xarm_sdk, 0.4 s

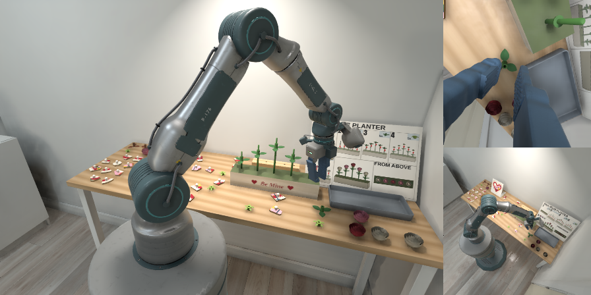R 436 -425 138, 11 -10 -99, 69 -71 15, 23. Base. Camera -380 -281 600, 87 25 -41, 27 -96 -2
arm.set_servo_cartesian([435.7, -424.7, 138.5, 171.5, -0.2, 44.2])
arm.set_gripper_position(221)
base.move(0.0, 0.0, 0.0)

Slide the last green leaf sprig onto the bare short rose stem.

arm.set_servo_cartesian([411.0, -449.9, 77.0, 170.4, 0.0, 15.0])
base.move(0.1, -0.2, 0.0)
